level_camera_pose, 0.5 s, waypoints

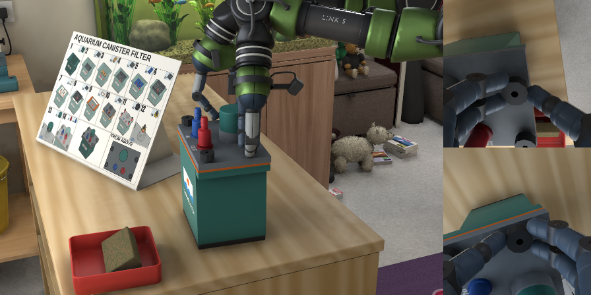R -4 463 1232, 12 99 -5, 99 -12 5, 20, tips 0 -19 145, 12 18 147, -12 19 147. L 41 464 1060, -4 99 11, 0 11 -99, 17, tips 0 17 143, 12 -17 145, -12 -17 145. Base. Camera 672, -1 40 92, 100 2 0
R499616558512599495599488505020t500500500i500500500m500500500 L510616515496599511500511401017t500500500i500500500m500500500 B500500500

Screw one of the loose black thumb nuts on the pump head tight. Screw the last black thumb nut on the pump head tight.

R499616558507599489584488447000t500524488i500481493m500481493 L510616515503599512443512419000t500472485i500522491m500522491
